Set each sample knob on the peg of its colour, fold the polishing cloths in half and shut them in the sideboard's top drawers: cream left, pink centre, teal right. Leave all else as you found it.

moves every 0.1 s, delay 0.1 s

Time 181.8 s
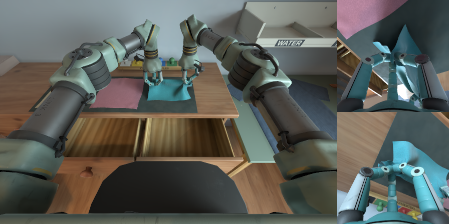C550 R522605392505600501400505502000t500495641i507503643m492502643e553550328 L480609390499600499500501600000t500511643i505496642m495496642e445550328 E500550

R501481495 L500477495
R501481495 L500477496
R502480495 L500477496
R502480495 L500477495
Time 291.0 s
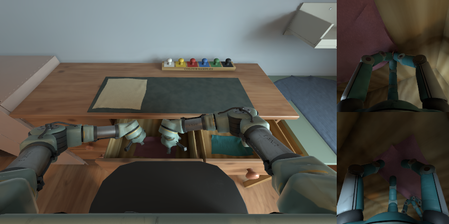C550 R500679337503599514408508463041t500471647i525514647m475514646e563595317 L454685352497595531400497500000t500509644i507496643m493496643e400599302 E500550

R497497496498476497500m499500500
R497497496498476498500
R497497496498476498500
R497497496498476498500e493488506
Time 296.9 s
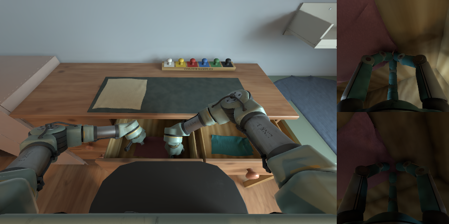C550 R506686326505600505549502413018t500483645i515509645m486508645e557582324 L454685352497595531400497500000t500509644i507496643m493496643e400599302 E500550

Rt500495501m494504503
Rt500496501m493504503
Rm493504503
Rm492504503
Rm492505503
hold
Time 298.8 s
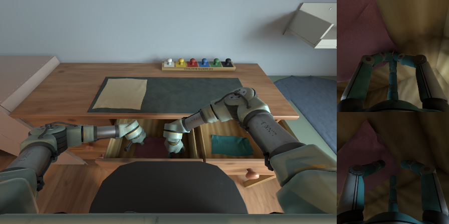C550 R505681327504600503535502407040t500472646i524514646m476514646e559580324 L454685352497595531400497500000t500509644i507496643m493496643e400599302 E500550

R497496510499520503500t500493500i506503500m494503500
R498497510499520503500t500493500i506504500m494504500
R498498510499520502500t500494500i506503500m495503500
R498501508499517502500m496502500
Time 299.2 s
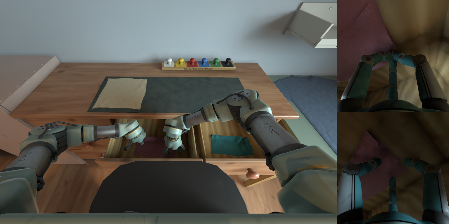C550 R504680331501600502514501401057t500463647i531518646m468518646e561581323 L454685352497595531400497500000t500509644i507496643m493496643e400599302 E500550

R498505507499511501500
R499508505500506501500
R499510503500503501500
R500509501
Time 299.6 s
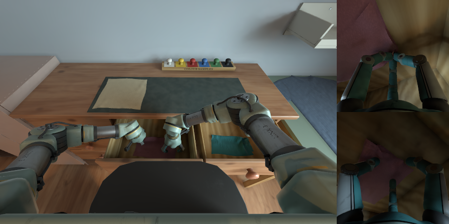C550 R503682333500600500501500400063t500460647i535520646m466520646e561584322 L454685352497595531400497500000t500509644i507496643m493496643e400599302 E500550

R500506500500501500500
R501503500500501500500
hold
R501500499
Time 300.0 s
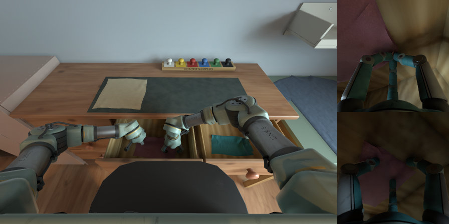C550 R503685334500600500499500400064t500460647i535520646m466520646e561586322 L454685352497595531400497500000t500509644i507496643m493496643e400599302 E500550

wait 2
R500499497
R500499495
R500499494
R501500494t500503500i497499500m502499500
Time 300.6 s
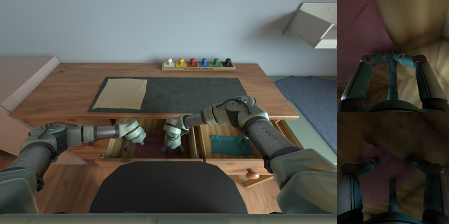C550 R503685333500600500499500400064t500460647i535520646m466520646e561586322 L454685352497595531400497500000t500509644i507496643m493496643e400599302 E500550

Rt500506499i493496499m507496499
R501500498t500503500i498499500m503499500
Rt500503500i497499500m503498500
R501499501t500509498i490494497m510494497
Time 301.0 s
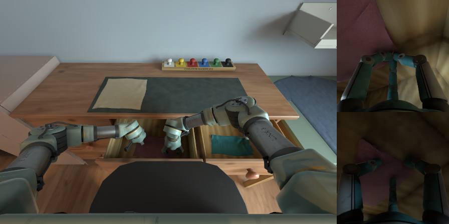C550 R503685332500600500499500400054t500464646i530517646m470517646e561587321 L454685352497595531400497500000t500509644i507496643m493496643e400599302 E500550

R500499501t500504500i497498500m504498500
R500498502i499499500m502499500
Rt500507499i492495498m508495498
R501498501t500504501i498499501m502499501
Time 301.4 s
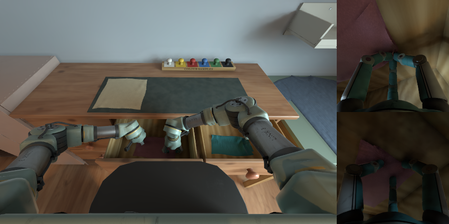C550 R503685333500600500499500400044t500469646i526515645m474515646e561587321 L454685352497595531400497500000t500509644i507496643m493496643e400599302 E500550

R501499501t500503501i498499502m502499502
R501499502t500502501i500500502m501500502
Rt500505500i497498501m503498501
R500499501t500505500i496498500m505497500
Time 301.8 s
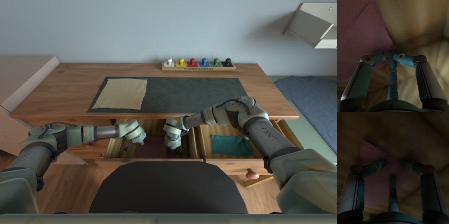C550 R503685334500600500499500400036t500474647i523513647m478513647e561587321 L454685352497595531400497500000t500509644i507496643m493496643e400599302 E500550

Rt500505500i495498500m505497500
R500499501t500505500i495497500m505497500
Rt500505500i495497500m504497500
R501498501t500502500i498498499m503498499
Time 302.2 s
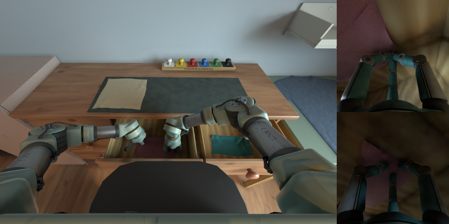C550 R503685334500600500499500400024t500481647i518511647m483510647e560587321 L454685352497595531400497500000t500509644i507496643m493496643e400599302 E500550

Rt500510496i487493494m513492493
Rt500517491i479488487m522488486
hold
Rt500512493i484491489m516491489
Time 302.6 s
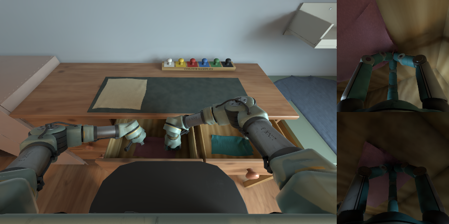C550 R503685335500600500499500400000t500491643i507504642m494503642e560587321 L454685352497595531400497500000t500509644i507496643m493496643e400599302 E500550

Rt500495504i505503505m494504505
Rt500498502i500501502m499501502
Rt500507496i490495494m510495494
Rt500517490i479488484m521488484
Rm520489485
Rt500513493i483491488m517491488
Rt500494503i505504504m495504504
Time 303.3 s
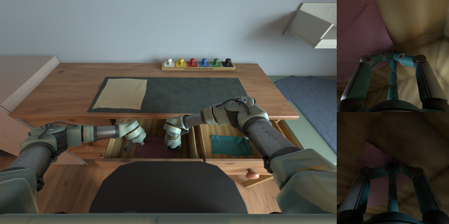C550 R503685335500600500499500400000t500492643i506502643m495502643e560587322 L454685352497595531400497500000t500509644i507496643m493496643e400599302 E500550

R500497499500499500500t500495503i504503503m496503503
R500495498500497500500i504503502m496503502
R501493498500495500500t500497501i503502501m496503501
R501492497501493499500t500493500i508505501m492505501
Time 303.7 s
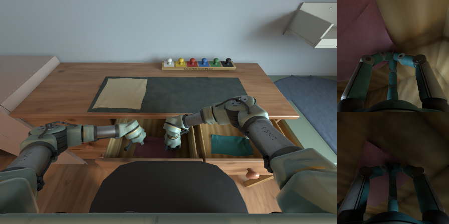C550 R503684334500600500501500400006t500488646i510505645m491505645e560586322 L454685352497595531400497500000t500509644i507496643m493496643e400599302 E500550

R502492496501491499500t500497500i503502501m497502501
R502492495501487498500t500491501i509505501m491505501
R503494494501485498500t500496501i503502501m496502501
R503496494501482498500t500490500i509505500m491505500
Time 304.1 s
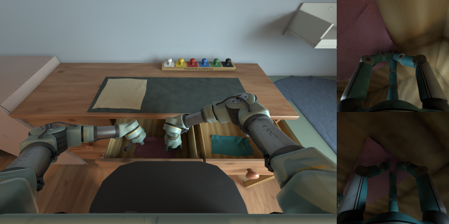C550 R504682333501600501512501401022t500480647i516509647m484509647e560584323 L454685352497595531400497500000t500509644i507496643m493496643e400599302 E500550

R504497493501482498500t500494500i505503500m495503500
R504497493501481498500t500493500i507504500m493504500
R504497493501481498500t500495500
R503499493501482498500t500493500i507505500m493504500
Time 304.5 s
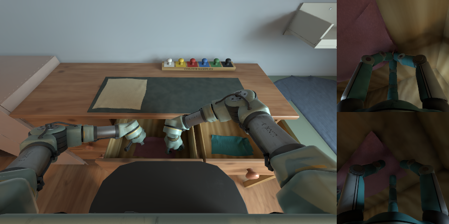C550 R505682331503600503532501405039t500472647i523513647m476513647e560581324 L454685352497595531400497500000t500509644i507496643m493496643e400599302 E500550

R503502494501485498500t500487500i512507500m488507500
R502505495501489498500
R502507497500493499500
R501506498500496500500
